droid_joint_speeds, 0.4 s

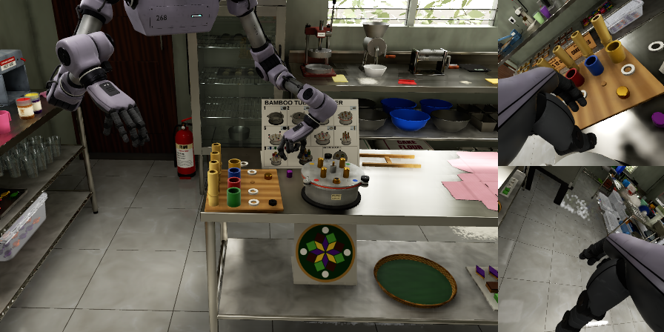R joints 11 30 122 48 -92 -12, 481 -310 413, 0 0 -100, 82 57 0, 96, tips 15 -12 123, 26 105 124, 5 106 125, -16 106 122, -40 102 103. L joints -9 28 96 63 -97 -106, 275 341 142, -1 0 -100, 34 94 0, 44, tips 15 -17 124, 23 -76 125, 5 -76 125, -11 -40 66, -27 -37 59. Torso joints 706. Base. Camera 1518 -524 806, -79 43 -43, 48 88 0

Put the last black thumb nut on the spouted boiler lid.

[0.00, 0.00, 0.00, 0.00, 0.00, 0.00, 0.00, 0.000, 0.000, 0.000, 0.000, 0.000, 0.000, 0.000, 0.000, 0.000, 0.000, 0.000, 0.000, 0.000, 0.000, 0.000, 0.28, -0.59, -0.17, -0.56, -0.03, 0.18, 0.54, 0.000, 0.000, 0.000, 0.000, 0.000, 0.000, 0.000, 0.000, 0.000, 0.000, 0.000, 0.000, 0.000, 0.000, 0.000, 0.000, 0.000, 0.000, 0.000]
